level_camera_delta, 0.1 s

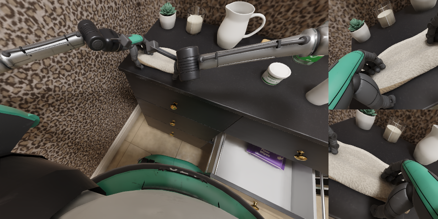R 43 380 369, -18 95 24, 41 -15 90, 63, tips 15 8 124, 21 86 126, 4 85 125, -12 86 122, -28 88 110. L -93 380 433, 30 96 3, -46 17 -87, 62, tips 15 -9 124, 21 -86 125, 4 -85 125, -12 -86 122, -28 -89 109. Base. Head 14 55. Camera 1251, -3 89 45, 100 4 0

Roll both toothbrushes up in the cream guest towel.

R500501502501500499490t500510500i500496500m500497500r500496500l500495500 L501505502500500499489t500490499i500506500m500503499r500505500l500507500 B500500500 E499499
